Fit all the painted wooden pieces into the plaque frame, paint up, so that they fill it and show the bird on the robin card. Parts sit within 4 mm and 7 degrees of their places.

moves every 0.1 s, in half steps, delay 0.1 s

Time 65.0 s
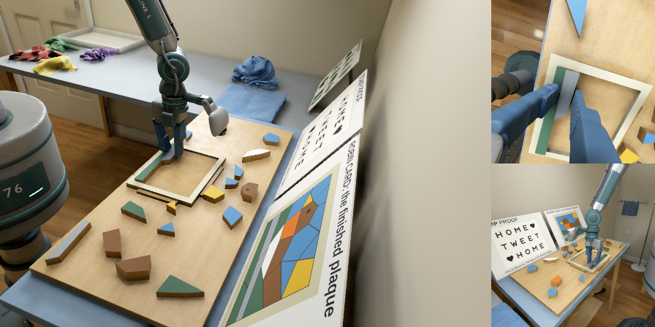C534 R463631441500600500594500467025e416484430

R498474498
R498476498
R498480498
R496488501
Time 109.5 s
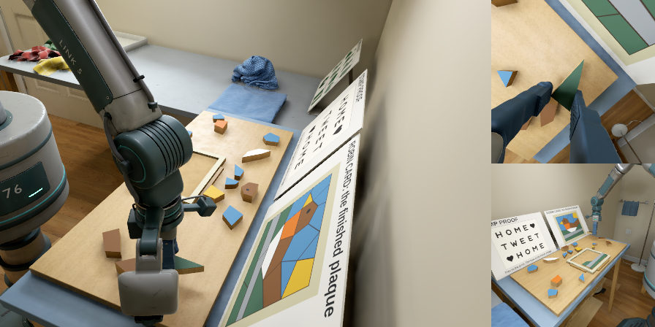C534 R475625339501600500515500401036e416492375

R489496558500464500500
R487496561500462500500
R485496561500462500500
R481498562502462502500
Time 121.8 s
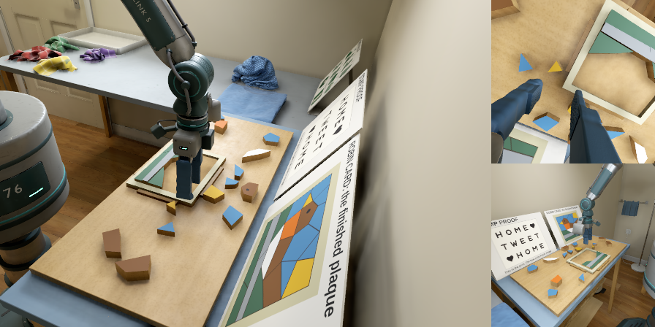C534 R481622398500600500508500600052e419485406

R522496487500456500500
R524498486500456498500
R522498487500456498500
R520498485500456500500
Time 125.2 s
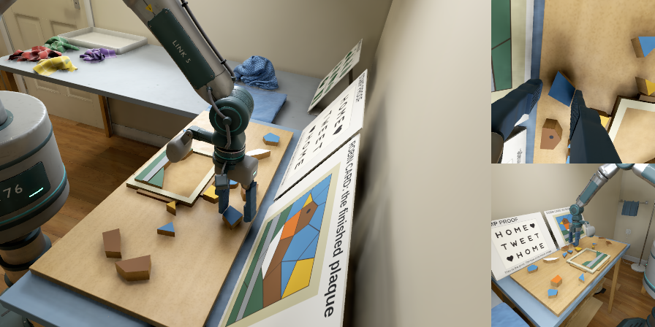C534 R500633388501600500410500544052e432502400

R498510500
R500510500
R498506500
R498502500
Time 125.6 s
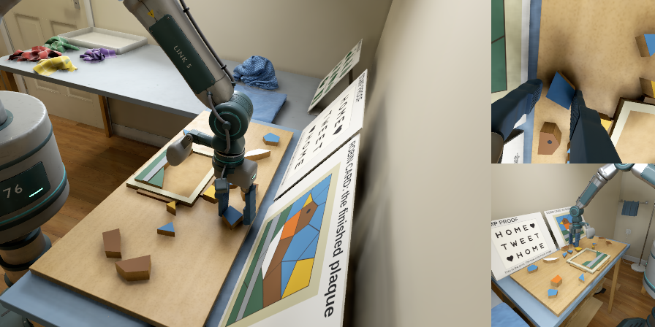C534 R500636389500600500410500544052e433503400

hold
R498498500500500500486
hold
hold
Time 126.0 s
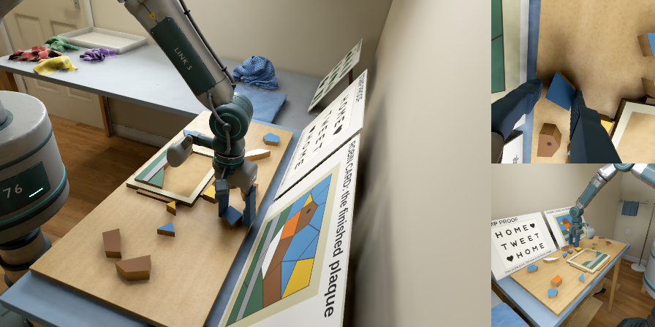C534 R500636389500600500410500544051e434504400

hold
hold
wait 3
R496490501
R496482501
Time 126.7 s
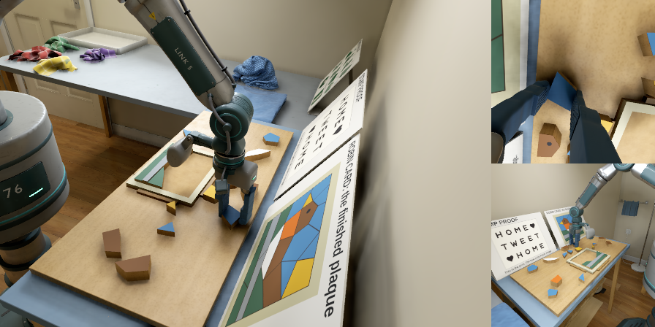C534 R500636389500600500410500544040e433503400

R496468499
R496460499
R496458499
R496460501
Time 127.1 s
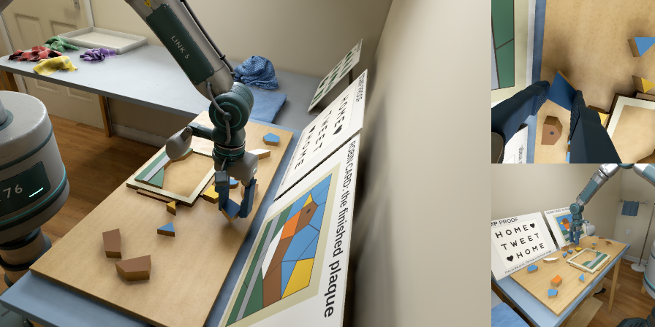C534 R500629389501600500410500544040e430499400

R494468503500496500500
R493474505500492500500
R492486511500488500500
R492492515500482500500
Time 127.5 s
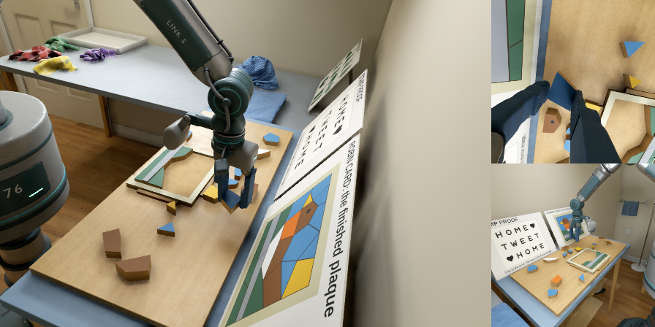C534 R499624390501600500409500541040e429496401

R489496520500476500500
R484496525500472500500
R480498531500468500500
R479498534500464500500
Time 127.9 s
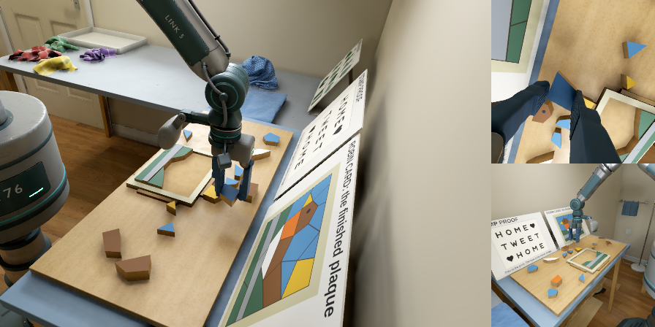C534 R496624395500600500402500520040e427494404

R479500536500462500500
R479498536500462500500
R477498536500462500500
R477498534500462500500
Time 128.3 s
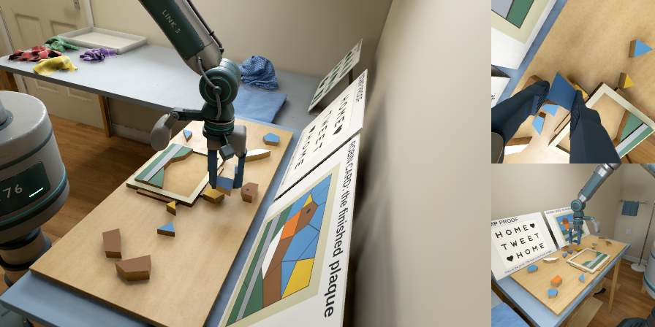C534 R492624403500600500400500492040e425491408

R477498534500462500500
R477498536500462500500
R477498536500462500500
R477500534500464500500
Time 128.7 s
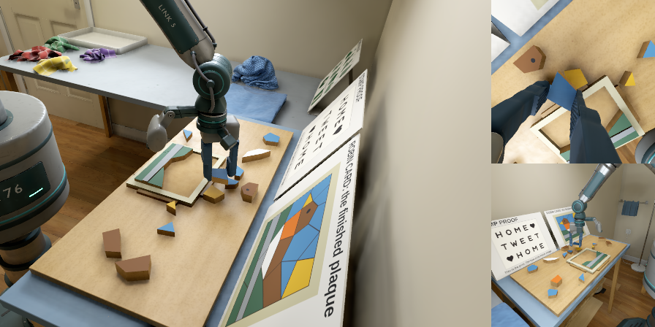C534 R488625410500600500406500465040e424489412

R477498534500462500500
R477496536500462500500
R479496537500462500500
R477496536500462500500
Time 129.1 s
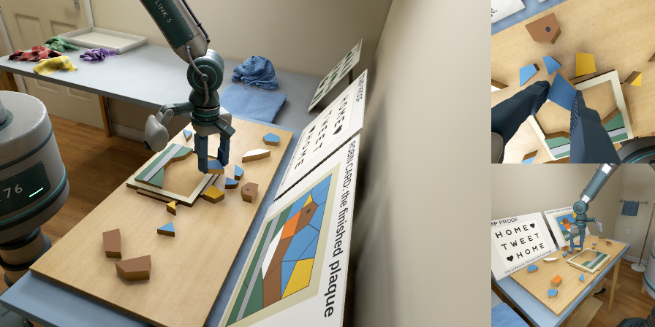C534 R484625418500600500420500440040e422487416

R477494534500462500500
R477492534500462500500
R479492534500462500500
R479494536502462500500
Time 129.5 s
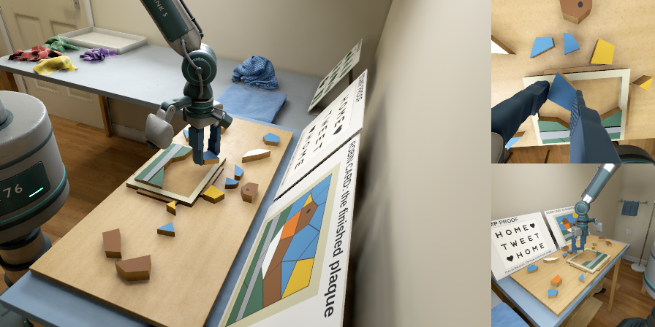C534 R480624425500600500440500420040e420485420

R479496536502462500500
R479498534500464500500
R480498529500466500500
R480498527500470500500
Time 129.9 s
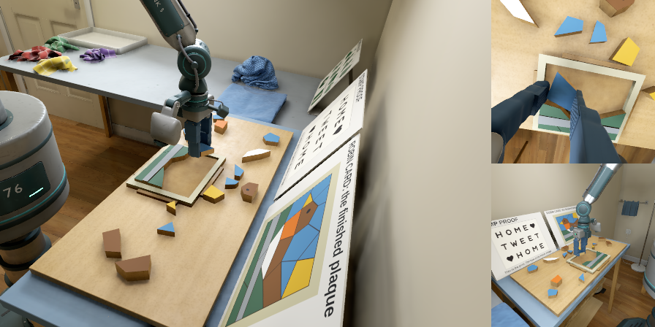C534 R476624432500600500463500407040e418484424

R483500523500476500500
R487506520500480500500
R490512514500486500500
R493514507500490500500
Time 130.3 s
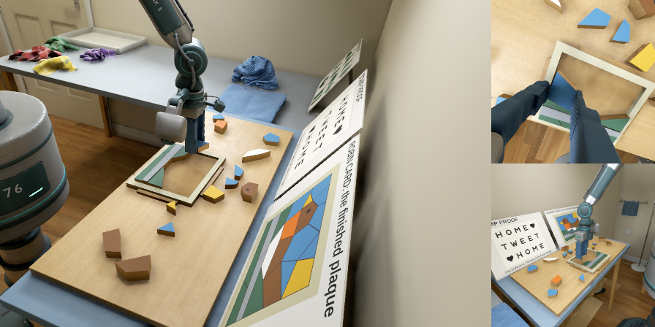C534 R473626437500600500478500403040e418484427

R494514501
R496514501502498500500
R496510501
R498506500
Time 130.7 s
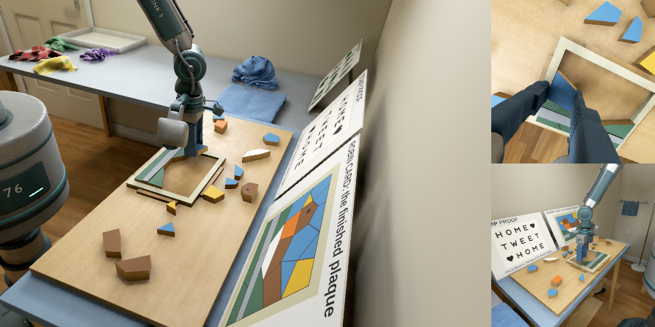C534 R473629437500600500480500402040e419486427

hold
R496498501
hold
hold
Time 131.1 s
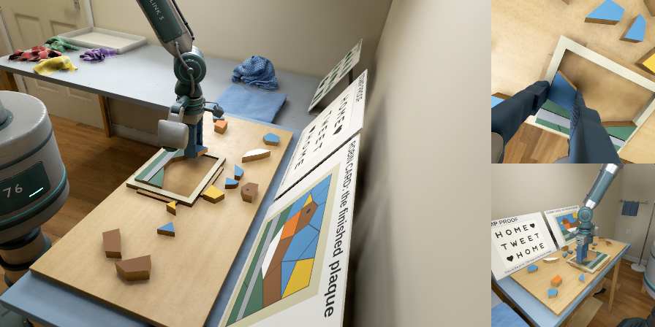C534 R473629437500600500480500402040e420486427

hold
R498498500498498500500
R496502503
R497506505
R496508503
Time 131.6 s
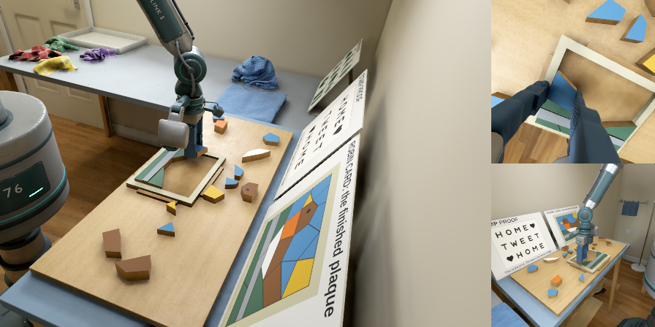C534 R473630438500600499481499402040e420487428

R498508500
R498508498
R498506498
R498498500
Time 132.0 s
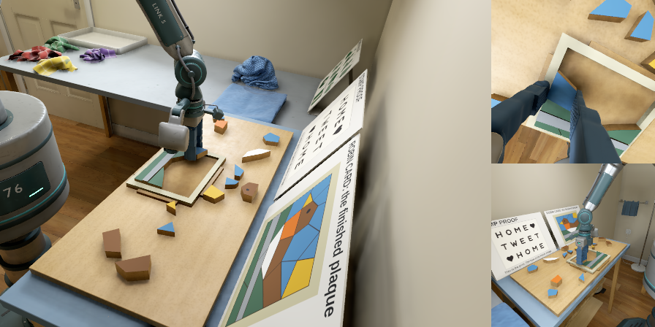C534 R473632438500600500481500402040e421488428

hold
R498496498
R496496499
hold
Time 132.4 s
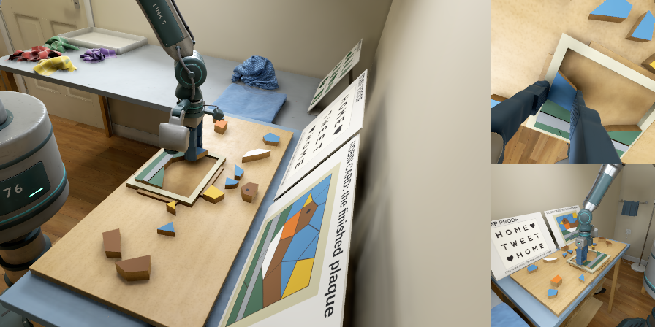C534 R473632438500600500481500402040e421488428

hold
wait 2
R496498501
R494498501
R494498501
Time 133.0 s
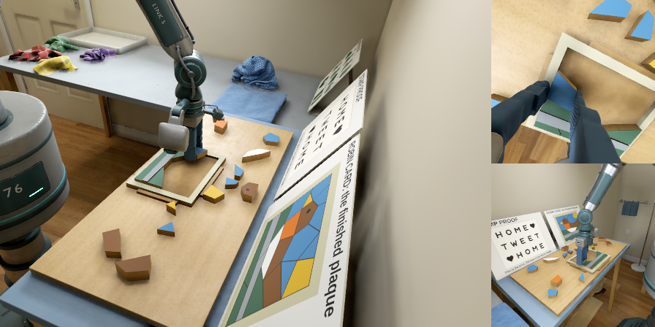C534 R473632438500600499481499402040e421488428

hold
R496498501
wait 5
R496498501
R496498501500500500505
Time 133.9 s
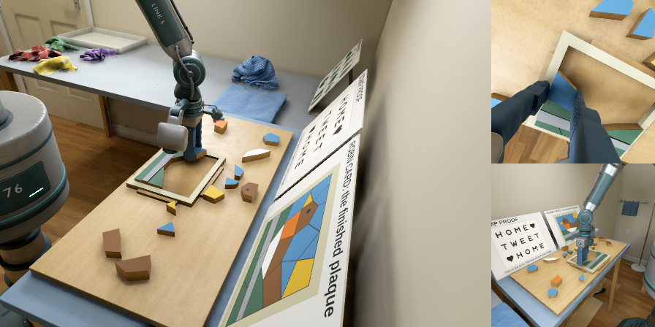C534 R472632438500600500481500402040e421488429

hold
hold
hold
hold
